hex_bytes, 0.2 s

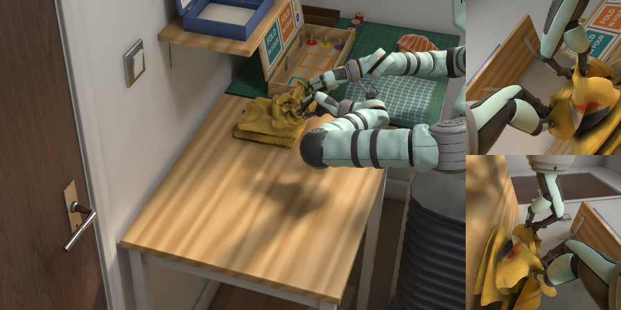R 206 1151 1786, -70 66 27, -67 -49 -56, 2, tips 18 33 104, 17 49 106, 4 46 105. L 176 1156 1691, -71 66 26, 57 75 -35, 0, tips 11 -29 104, 17 -39 105, 2 -38 105. Base. Camera 1268, -1 61 79, 100 1 0

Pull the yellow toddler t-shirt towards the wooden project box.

8B27667AE87F894803FFF8008008008008008008008008008228E87A573081E803FFF800800800800800800800800800800800800
